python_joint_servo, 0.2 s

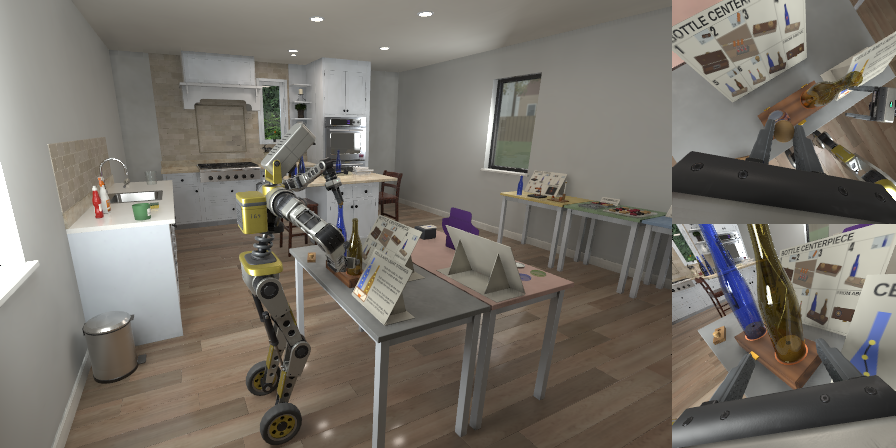R joints 44 79 -100 126 -97 -23 -32, 345 -168 165, 64 71 -29, 75 -67 0, 85. L joints 88 38 -60 114 88 -97 -150, 424 90 403, 28 -26 -92, -70 -71 -1, 26. Torso joints 449. Base. Camera -366 -1578 777, 40 88 -26, 91 -42 0
right.servo_j([0.763, 1.385, -1.744, 2.198, -1.697, -0.402, -0.566])
right.gripper.move(0.085)
left.servo_j([1.539, 0.664, -1.055, 1.996, 1.540, -1.699, -2.615])
left.gripper.move(0.026)
torso.move(0.449)
base.move(0.000, 0.000, 0.000)

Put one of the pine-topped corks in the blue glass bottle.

left.servo_j([1.540, 0.662, -1.055, 1.988, 1.546, -1.702, -2.617])
left.gripper.move(0.050)
